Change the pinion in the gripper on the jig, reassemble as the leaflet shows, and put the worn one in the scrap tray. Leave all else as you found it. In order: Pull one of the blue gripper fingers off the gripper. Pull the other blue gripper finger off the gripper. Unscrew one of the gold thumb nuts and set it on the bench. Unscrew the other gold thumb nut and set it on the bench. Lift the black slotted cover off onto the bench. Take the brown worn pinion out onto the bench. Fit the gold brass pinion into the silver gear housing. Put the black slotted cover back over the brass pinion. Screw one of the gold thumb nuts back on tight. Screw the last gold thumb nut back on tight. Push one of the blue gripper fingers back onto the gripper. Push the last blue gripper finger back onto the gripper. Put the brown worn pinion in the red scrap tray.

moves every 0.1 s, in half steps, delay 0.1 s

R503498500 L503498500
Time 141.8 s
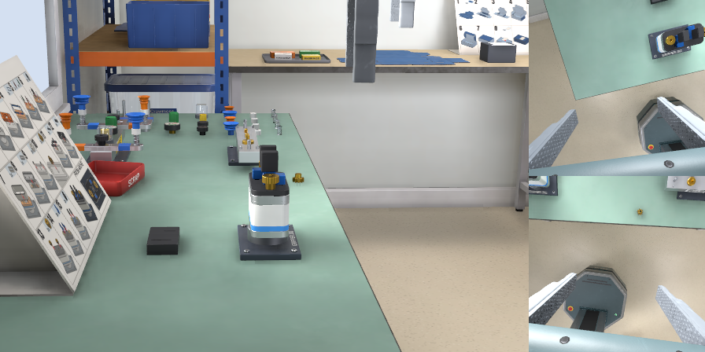C515 R563529636500600500504500600128e587473717 L530533505500600500503500600128e595501464

B502499504
B509498516
R501500502 L501498502 B518497532
B525496546
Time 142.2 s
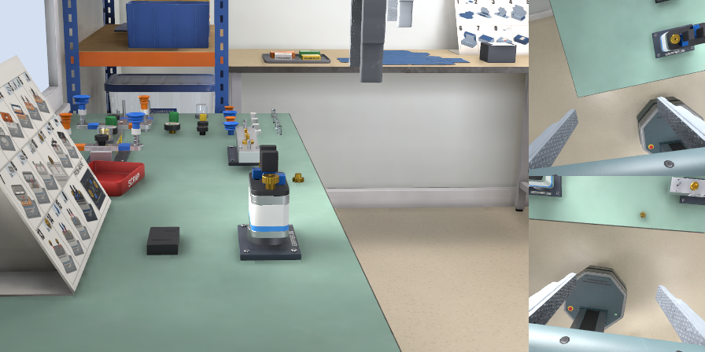C515 R559528631500600500499500600128e577473712 L532532499499600500498500600128e598501461

B531495556
B536494564
L504496502 B538494568
R504496502 B538494568
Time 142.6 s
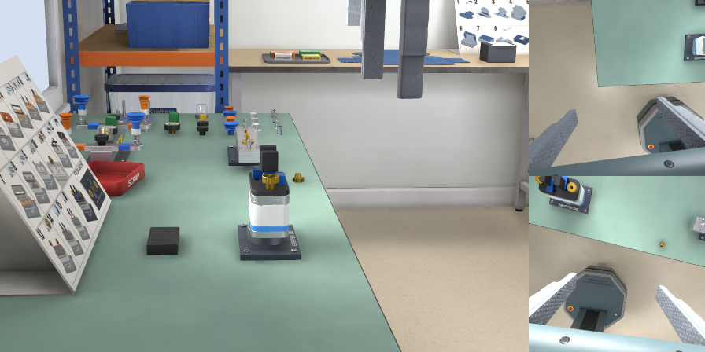C515 R539529608500600500480500598128e543473692 L538533473500600500479500598128e612501448

B535494564
B530495556
B524496544
B517497531
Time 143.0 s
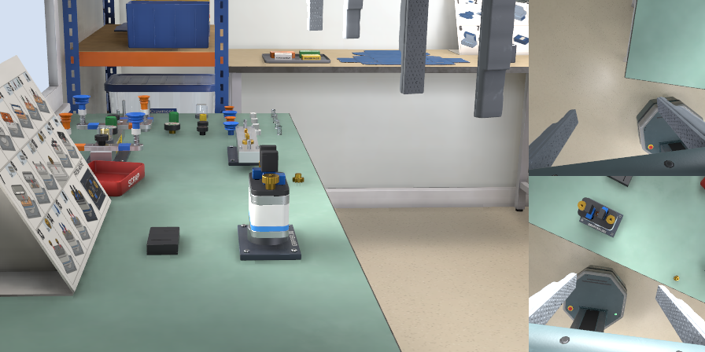C515 R527529586500600500465500594128e521473672 L548533453500600501464499593128e623501441

B508498516
hold
hold
hold
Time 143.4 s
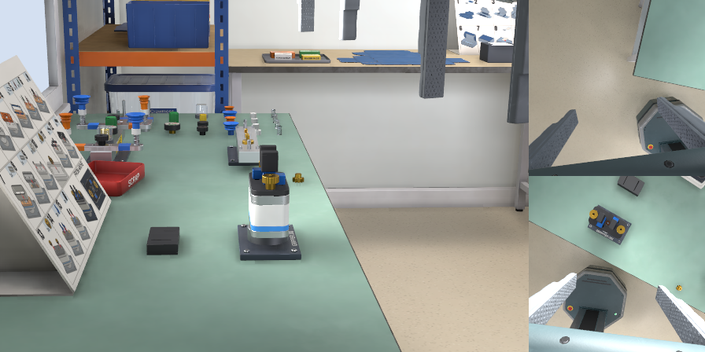C515 R526528581500600500461500592128e512473663 L551533448499600500460499592128e628501438

hold
hold
hold
hold
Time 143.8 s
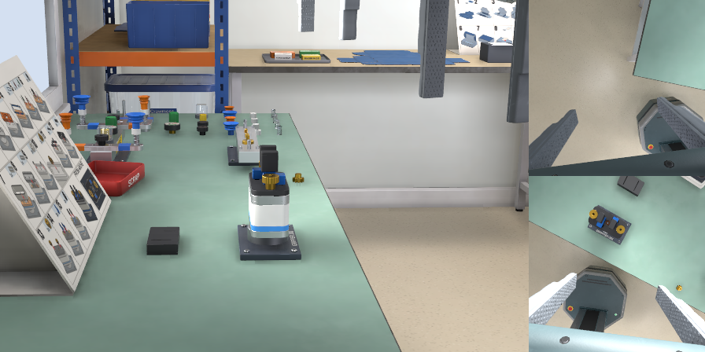C515 R525529580500600500461500592128e512473664 L551533448500600500460499592128e628501439

hold
R495510494500502500460
R488526479500506500460
R478546462500512500460
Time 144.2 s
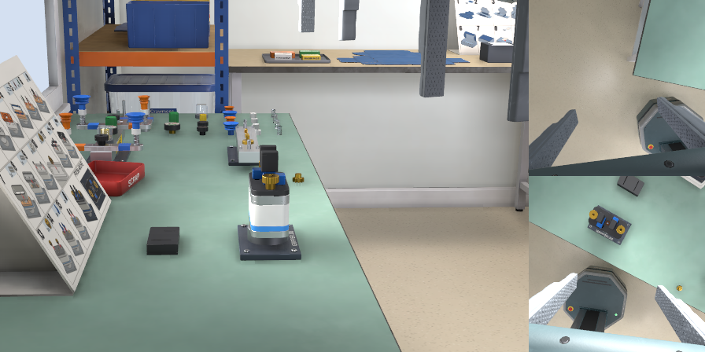C515 R525530579500600500462500592094e512474662 L551533448499600500460500592128e628501439

R470560448500518500460
R463576435498524501460
R459588429498530501469
R458598427498532501500
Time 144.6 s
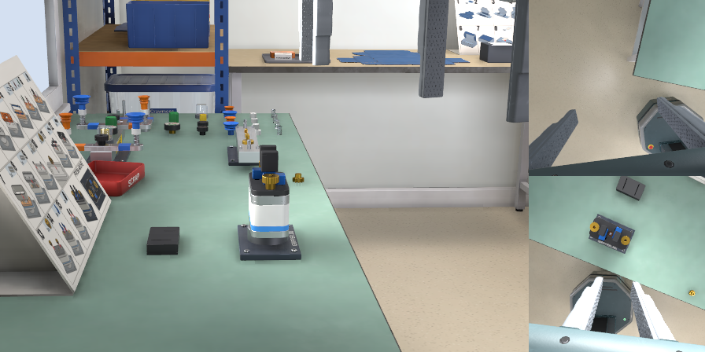C515 R519542569501600500474500597024e510480653 L551533448500600500460500592128e628501439

R457602430500532503500e491552433
R464598440500528503500
R472588454497524502500
R481570470497516502500
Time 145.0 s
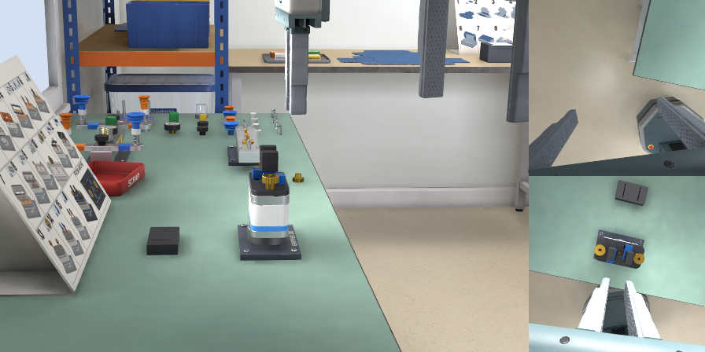C515 R512559558500600501491499600024e508489643 L551533448500600500460499592128e628501439

R488554484
R495530494498504501500
R499514498
hold
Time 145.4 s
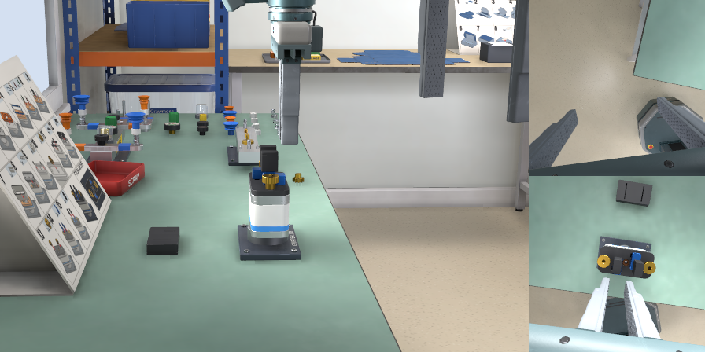C515 R511566556500600500495500600024e508493641 L551533448500600500460500592128e628501439

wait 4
R502496503
R503496505
hold
hold
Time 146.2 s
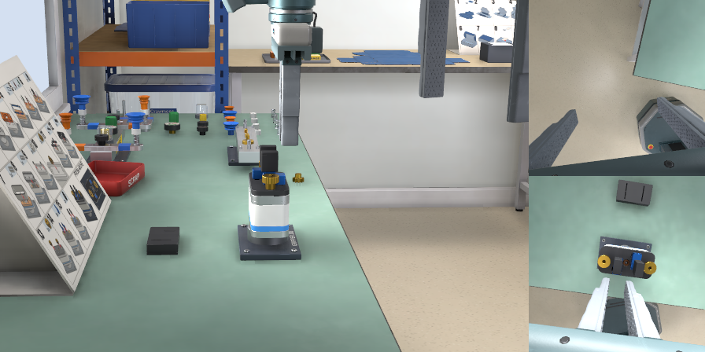C515 R511566556500600500495500600024e508493641 L551533448500600500460499592128e628501439

hold
R500514503
R500530503
R500548503
R501556502
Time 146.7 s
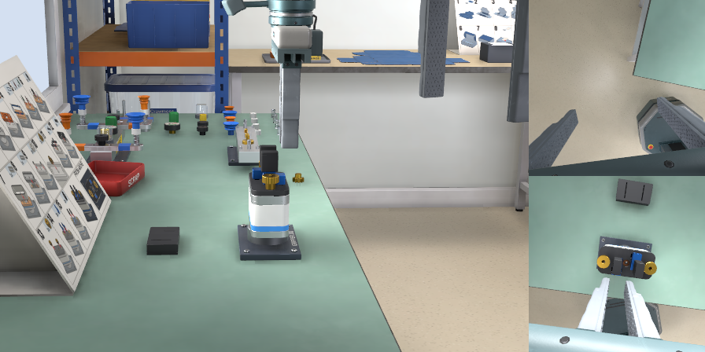C515 R511569556500600500495500600024e508495641 L551533448499600500460499592128e628501439

R501552502
R501544502
R501534502
R501526502
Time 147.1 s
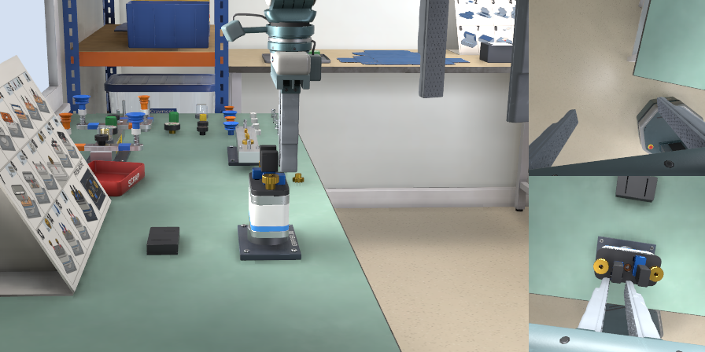C515 R511577556500600500495500600024e508500640 L551533448500600500460499592128e628501439

hold
hold
hold
hold
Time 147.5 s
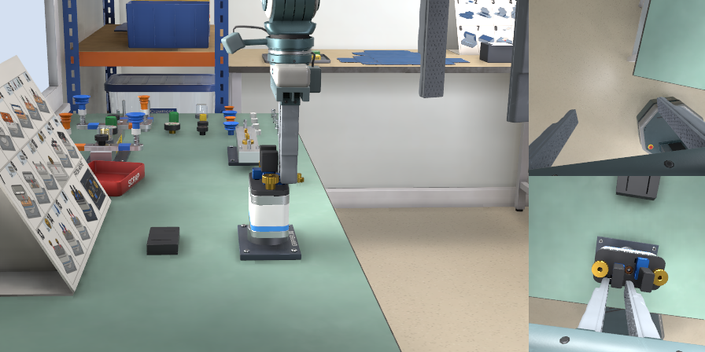C515 R511580556500600500495500600024e508502640 L551533448500600500460499592128e628501439

R502498503500500500493
hold
R502498503500498500493
hold
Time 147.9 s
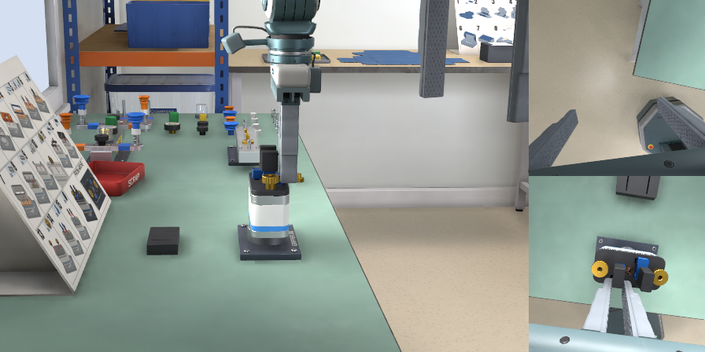C515 R511580556500600500495500600016e508502640 L551533448500600500460499592128e628501439

hold
R501498502
R500496500500500500493
R502486499
R501476502
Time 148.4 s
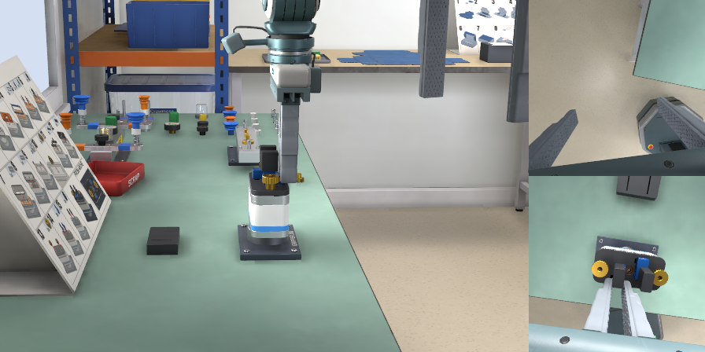C515 R511580556500600500494500600016e508502640 L551533448500600500460499592128e628501439

R501468502
R501468502
R501480502
hold
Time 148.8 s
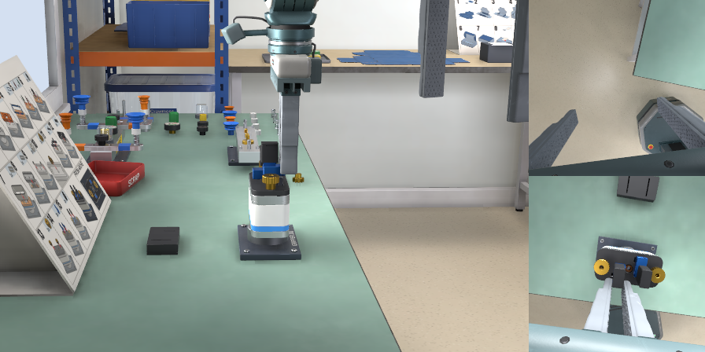C515 R511576555500600500494500600016e508499640 L551533448499600500460499592128e628501439

hold
hold
hold
R501482502
R497466500
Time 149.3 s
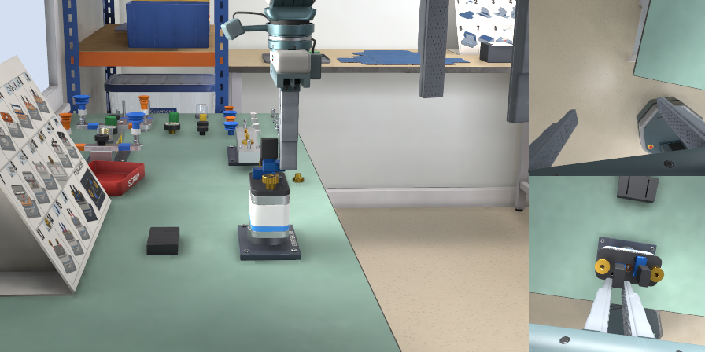C515 R511575555500600500494500600016e508499640 L551533448500600500460499592128e628501439

R483462490
R463470480
R436492462
R415514447e509514437
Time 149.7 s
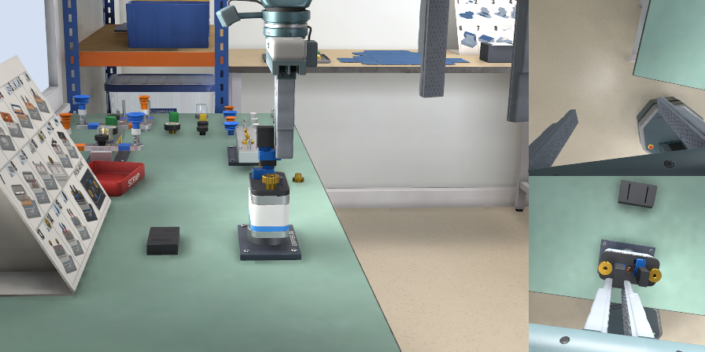C515 R507570553500600500494500600016e508496637 L551533448499600500460500592128e628501439

R402544440e513532422
R400570439e516548410
R408596443498502504500e521564413
R421610451
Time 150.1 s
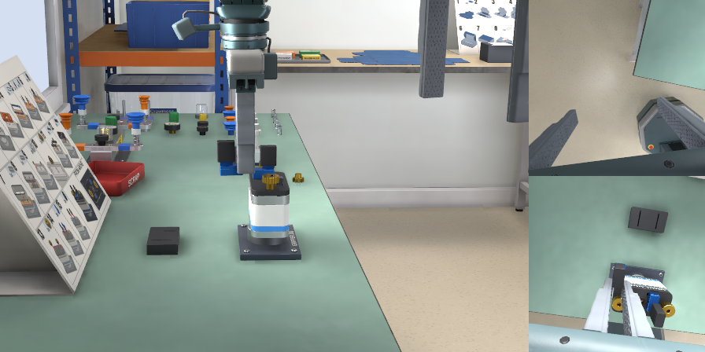C515 R493576544501600501494499600016e510500627 L551533448500600500460500592128e628501439

R440614464
R458612476
R476594487
R489574495
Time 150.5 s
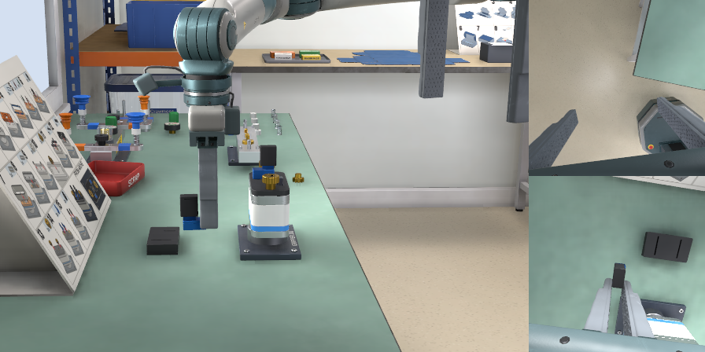C515 R481596536501600500495500600016e515515613 L551533448500600500460500592128e628501439

R494550499
R498534501
R500520503
hold
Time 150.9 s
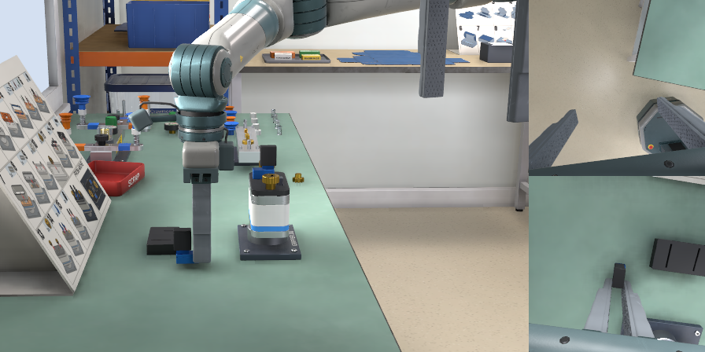C515 R480605535500600500495500600016e516519611 L551533448499600500460500592128e628501439

hold
hold
R502500503500500500515
R502500503500500500508
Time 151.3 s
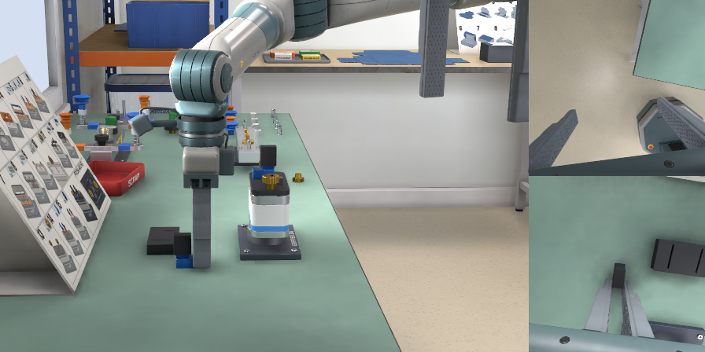C515 R480606535499600500495500600019e516519611 L551533448499600500460499592128e628501439

hold
hold
R502486503
R502466503
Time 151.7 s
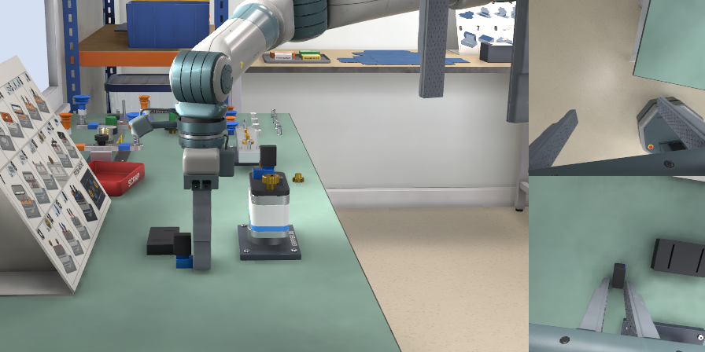C515 R480606535499600500495500600024e516519611 L551533448500600500460499592128e628501439

R501442502
R501420502
R505414506500516500500
R508418511500544500500
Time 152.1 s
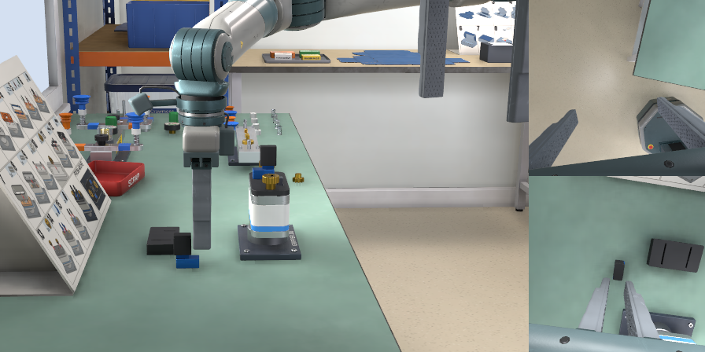C515 R480597535499600500495500600024e515515612 L551533448500600500460499592128e628501439

R512432521500578500500
R516442526499604498500
R518448532499620498500
R521452532499628498500
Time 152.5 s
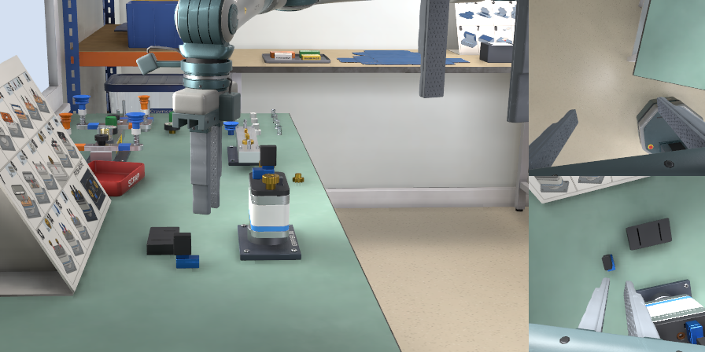C515 R482585539499600500548501588024e512506619 L551533448500600500460499592128e628501439

R521454536499632498500
R522454538500632500500
R524456540500632500500
R525458539499632498500e492466537
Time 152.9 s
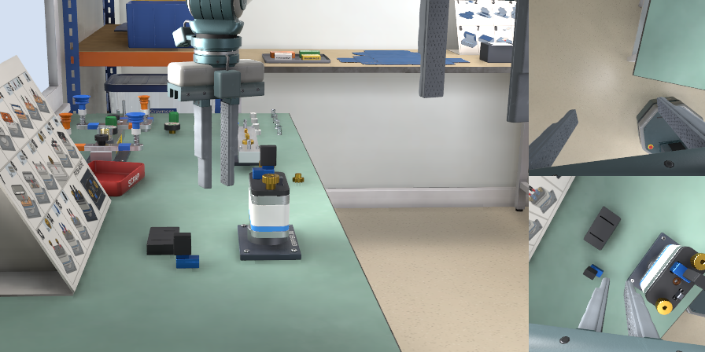C515 R486577544499600500595501530024e510501626 L551533448500600500460499592128e628501439

R526460540499632498500
R526460543499632498500
R526462543499632498500
R527462545499632498500
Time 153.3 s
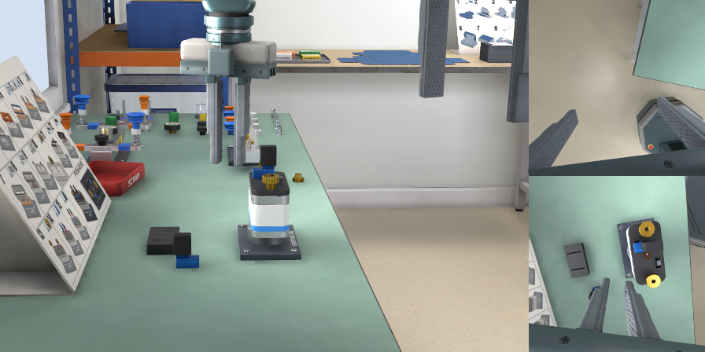C515 R490571551499600500590501456024e509495634 L551533448500600500460499592128e628501439

R528466546499630498500
R529468548502630499500
R529476548502618499500
R528486546502596499500
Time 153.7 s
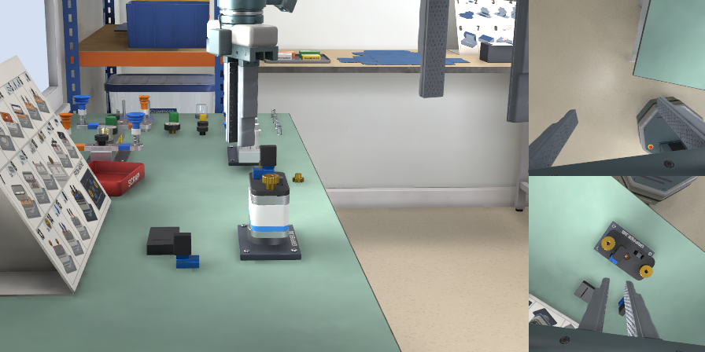C515 R494565558499600500536500407024e508490642 L551533448500600500460499592128e628501439

R522506538499568498500
R516530526499540498500
R509548513
R505554506e497526492
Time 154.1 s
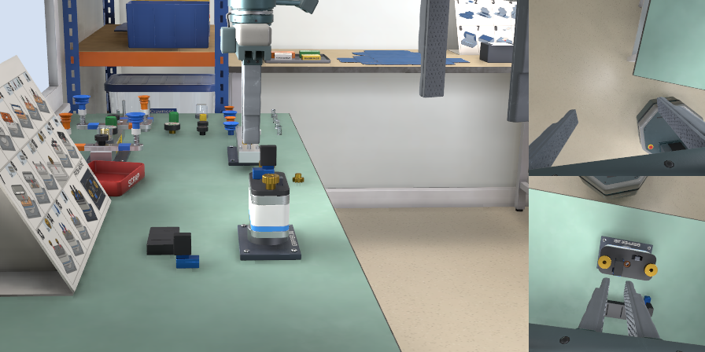C515 R497568563500600500507500400024e508490647 L551533448499600500460499592128e628501439

R502542503
R502524503
hold
hold
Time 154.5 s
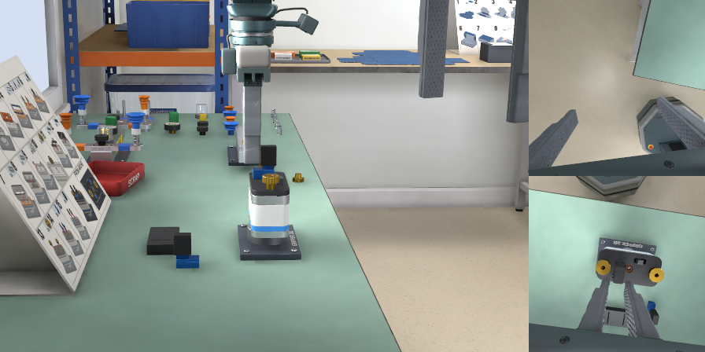C515 R497575563500600500506500400024e508494647 L551533448500600500460499592128e628501439

hold
R498512501
R498524501
R500530500
R501526502
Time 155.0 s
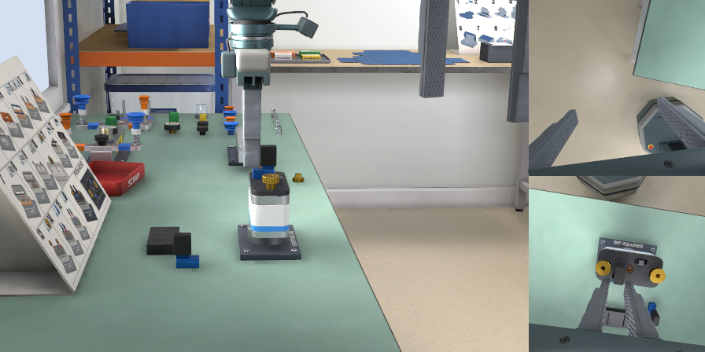C515 R497577563500600500506500400024e507496647 L551533448500600500460499592128e628501439

R501518502
hold
hold
hold
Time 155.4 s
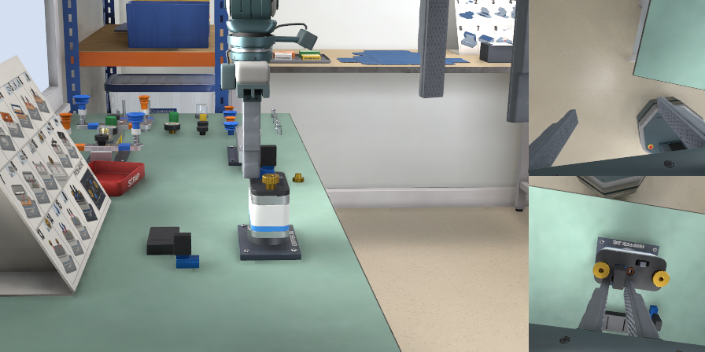C515 R497580563500600500506500400024e507497646 L551533448500600500460499592128e628501439

hold
R501498502500500500493
hold
R502498503500500500493
hold
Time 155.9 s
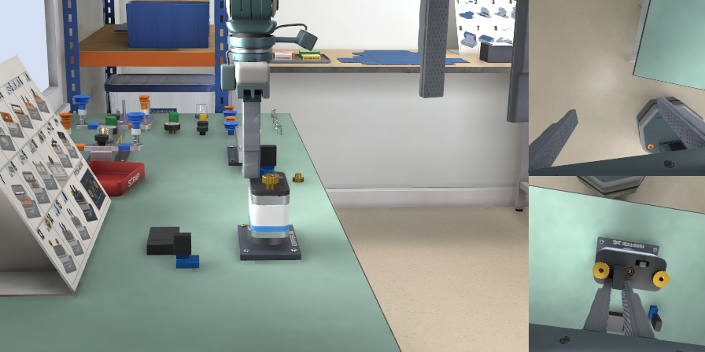C515 R497580563500600500506500400017e507497646 L551533448500600500460499592128e628501439

R502498503500500500493
hold
hold
R500496503
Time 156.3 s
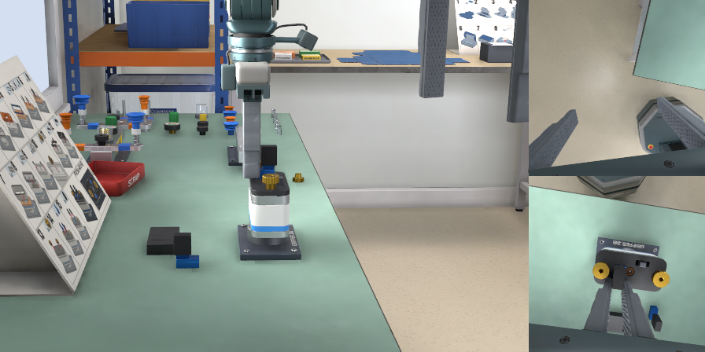C515 R497580563500600500506500400016e507497646 L551533448500600500460499592128e628501439

R501490502
R501480502
R501472502
R501464502
R501472502
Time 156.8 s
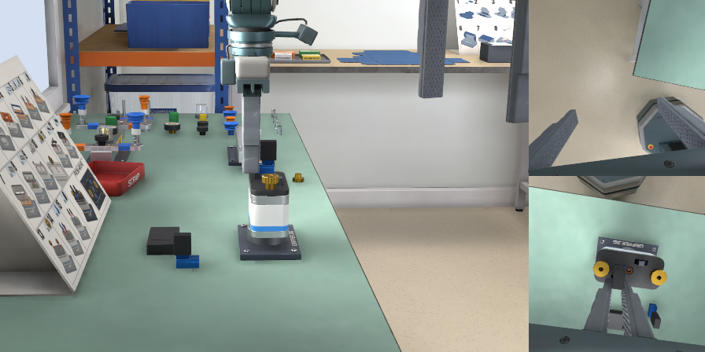C515 R497577563500600500506500400016e508495647 L551533448500600500460499592128e628501439

R501484502
hold
hold
hold
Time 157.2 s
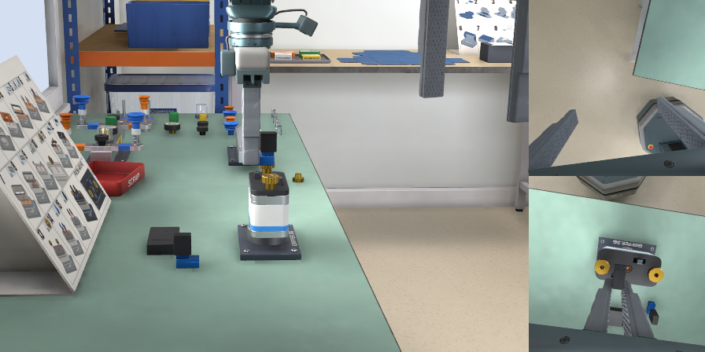C515 R497575563500600500506500400016e508494646 L551533448500600500460499592128e628501439

hold
R497484507
R489472513
R471472528
R452488542
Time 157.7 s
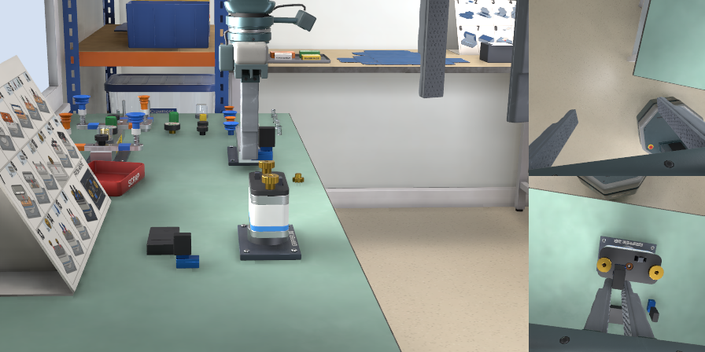C515 R496573563500600500506500400016e508493647 L551533448500600500460499592128e628501439

R432520559
R420554567
R423586568
R434608559
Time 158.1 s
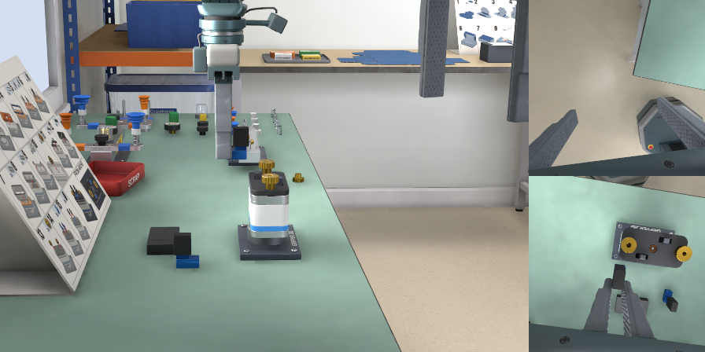C515 R484577572501600500506500400016e507495653 L551533448499600500460499592128e628501439

R451618545
R466616532e500564497
R481598518
R491576509
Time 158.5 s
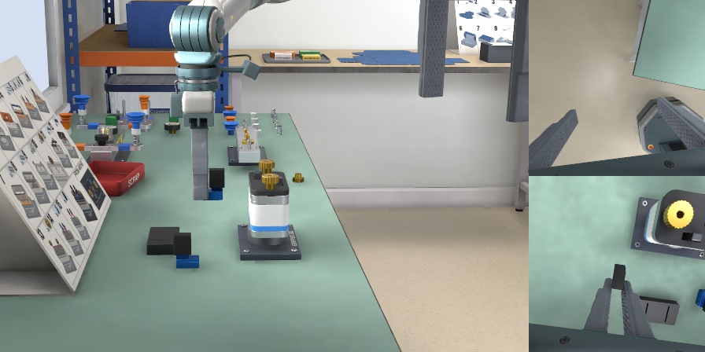C515 R476596580501600500506500400016e507506656 L551533448500600500460500592128e628501439

R498552504
R500534503
R502520503
R501508502
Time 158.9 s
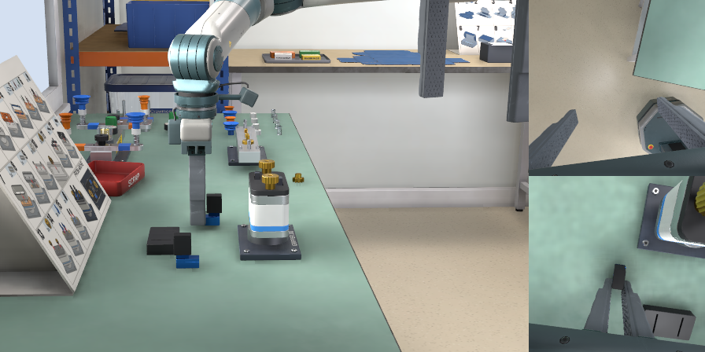C515 R475606580500600500506500400016e508512655 L551533448500600500460500592128e628501438

hold
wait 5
R500500500
hold
hold
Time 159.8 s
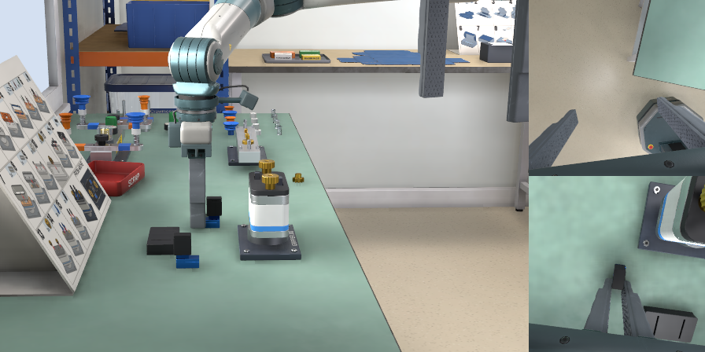C515 R475606580500600500506500400016e508512655 L551533448500600500460499592128e628501439

hold
R501500502500502500518
hold
hold
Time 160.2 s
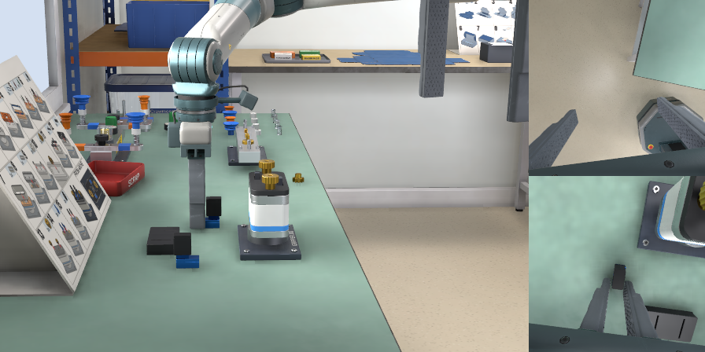C515 R475606580500600500505500400034e508513655 L551533448500600500460499592128e628501439

hold
R502486503
R501468502
R501444502
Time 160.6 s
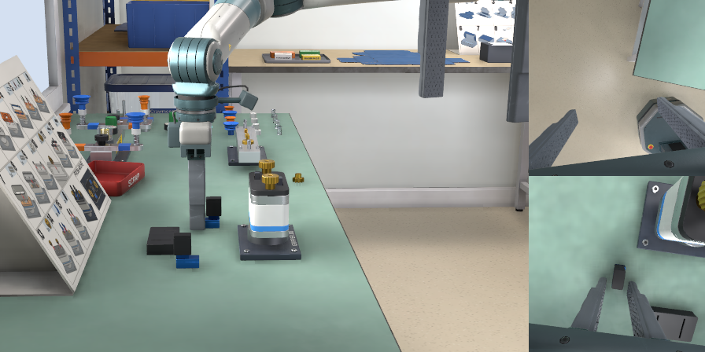C515 R475606580500600500505500400034e508512655 L551533448500600500460499592128e628501439

R503420500498502501500
R512404499500518500500
R523398494500546500500
R544402486500574500500
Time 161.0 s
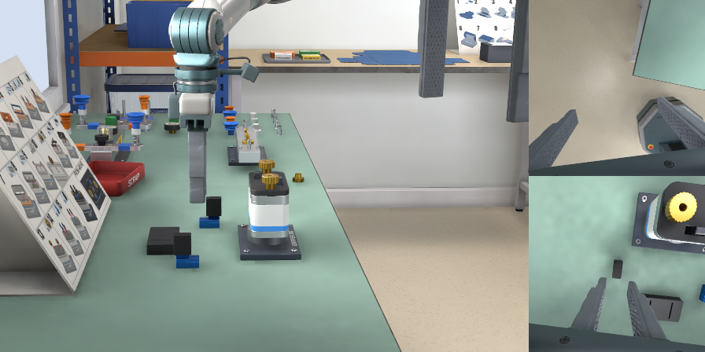C515 R476590579500600500495500400034e507504657 L551533448500600500460499592128e628501439

R566406479500594500500e502442499
R585414474500604500500e503440493
R595426471502608499500
R598444469500600497500
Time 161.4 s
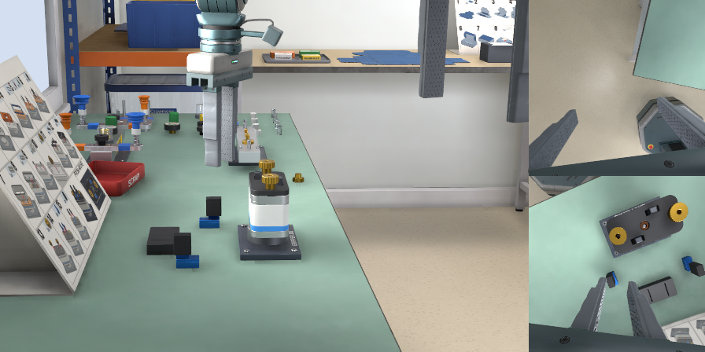C515 R488576575499600500442499419034e508494658 L551533448500600500460499592128e628501439

R588466471500584497500
R572490478499564498500
R551514485499540498500
R531528492499522498500
